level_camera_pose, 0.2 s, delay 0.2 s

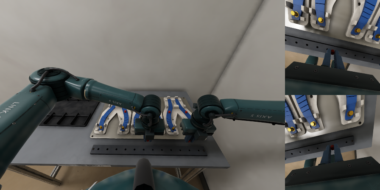R 213 425 215, 0 100 0, 100 0 -2, 12. L 25 425 218, -1 100 1, 100 1 -1, 12. Base. Camera 1364, 0 62 79, 100 0 0
R553606304500600500600500498012 L506606305499600501600501499012 B500500500

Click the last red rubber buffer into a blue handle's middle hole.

R544606319500600500600500498007 L487606320499600500600501499007
